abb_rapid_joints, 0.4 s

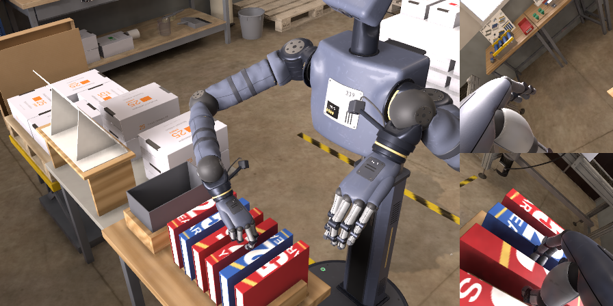R joints 66 30 -82 93 91 -55 -38, 485 -6 172, 0 0 -100, -4 100 0, 40, tips 15 19 124, 24 74 126, 7 74 125, -10 40 66, -22 39 59. L joints 89 68 -49 103 78 -98 30, 512 373 525, 0 0 -100, -100 0 0, 96, tips 15 12 123, 21 -106 124, 4 -106 125, -13 -107 122, -28 -104 102. Torso joints 803. Camera 1057 779 1142, -47 -67 -57, -80 60 -6
T_ROB_R: MoveAbsJ [65.9,30.1,-82.1,92.5,90.9,-55.5,-37.9], vmax, fine, tool0;
T_ROB_R: g_MoveTo 39.8;
T_ROB_R: Set_thumb [15.0,19.4,123.9];
T_ROB_R: Set_index [23.6,74.0,125.6];
T_ROB_R: Set_middle [6.5,74.3,124.8];
T_ROB_R: Set_ring [-10.2,40.1,66.0];
T_ROB_R: Set_little [-21.6,38.9,59.3];
T_ROB_L: MoveAbsJ [89.3,67.5,-49.3,103.2,77.9,-98.0,29.8], vmax, fine, tool0;
T_ROB_L: g_MoveTo 96.0;
T_ROB_L: Set_thumb [15.0,12.0,123.1];
T_ROB_L: Set_index [21.1,-105.7,124.2];
T_ROB_L: Set_middle [4.0,-106.2,125.3];
T_ROB_L: Set_ring [-12.5,-106.9,121.5];
T_ROB_L: Set_little [-28.1,-104.4,102.2];
Set_torso [803.4];

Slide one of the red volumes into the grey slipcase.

T_ROB_R: MoveAbsJ [65.5,30.1,-82.2,92.4,90.6,-55.1,-38.1], vmax, fine, tool0;
T_ROB_R: g_MoveTo 30.3;
T_ROB_R: Set_thumb [15.0,26.4,124.9];
T_ROB_R: Set_index [23.6,66.0,125.6];
T_ROB_R: Set_middle [6.5,67.3,125.7];
T_ROB_R: Set_ring [-10.4,40.2,66.0];
T_ROB_R: Set_little [-21.4,38.9,59.1];
